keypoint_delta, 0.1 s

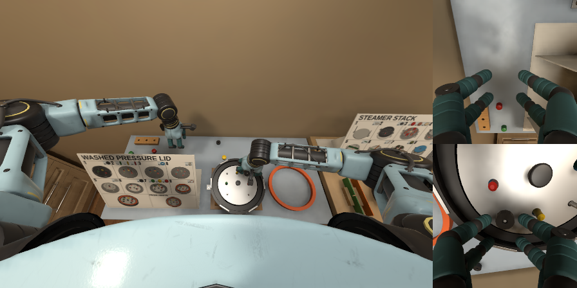R 147 640 226, 2 100 8, -97 0 23, 34, tips 18 -25 131, 19 25 131, -19 23 131, -19 -24 130. L -171 573 339, 0 100 0, -3 0 -100, 34, tips 18 25 131, 19 -25 131, -19 -25 131, -19 25 131. Base. Head 0 60. Camera 729, 0 87 49, 100 0 0

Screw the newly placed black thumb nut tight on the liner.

R502500501492501488516501508t501506500i500495501m500495501r500505501 L500500500500500504500500495t500501500i500500500m500500500r500500500 B500500500
